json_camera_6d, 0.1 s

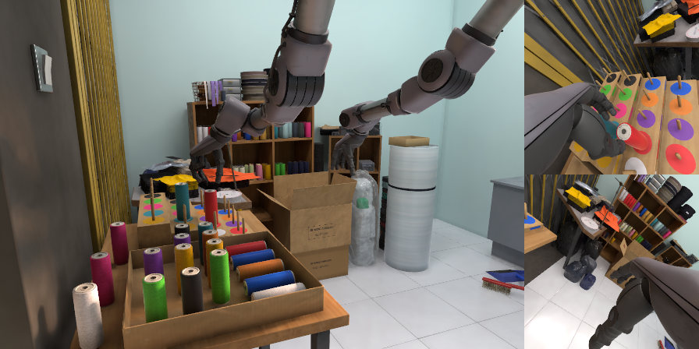R 286 -18 1207, 2 98 20, -31 -19 93, 96, tips 15 -12 123, 26 105 124, 5 106 125, -16 106 122, -40 102 103. L -161 10 1043, 3 98 21, 90 7 -44, 44, tips 15 -16 124, 23 -75 125, 5 -76 125, -12 -41 58, -27 -39 52. Base. Camera 420, -2 -98 -20
{"right": {"position": [0.286, -0.018, 1.207], "rotation": [-0.951, 0.083, -0.297, -0.308, -0.188, 0.933], "gripper": 0.096, "thumb": [0.015, -0.012, 0.123], "index": [0.026, 0.105, 0.124], "middle": [0.005, 0.106, 0.125], "ring": [-0.016, 0.106, 0.122], "little": [-0.040, 0.102, 0.103]}, "left": {"position": [-0.161, 0.010, 1.043], "rotation": [0.442, -0.202, 0.874, 0.896, 0.066, -0.438], "gripper": 0.044, "thumb": [0.015, -0.016, 0.124], "index": [0.023, -0.075, 0.125], "middle": [0.005, -0.076, 0.125], "ring": [-0.012, -0.041, 0.058], "little": [-0.027, -0.039, 0.052]}, "base": [0.000, 0.000, 0.000]}

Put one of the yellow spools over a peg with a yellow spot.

{"right": {"position": [0.286, -0.017, 1.207], "rotation": [-0.951, 0.084, -0.297, -0.308, -0.188, 0.933], "gripper": 0.096, "thumb": [0.015, -0.012, 0.123], "index": [0.026, 0.105, 0.124], "middle": [0.005, 0.106, 0.125], "ring": [-0.016, 0.106, 0.122], "little": [-0.040, 0.102, 0.103]}, "left": {"position": [-0.156, 0.004, 1.011], "rotation": [0.425, -0.198, 0.883, 0.905, 0.060, -0.422], "gripper": 0.063, "thumb": [0.015, -0.006, 0.124], "index": [0.024, -0.087, 0.125], "middle": [0.005, -0.087, 0.125], "ring": [-0.012, -0.040, 0.064], "little": [-0.027, -0.038, 0.057]}, "base": [0.000, 0.000, 0.000]}
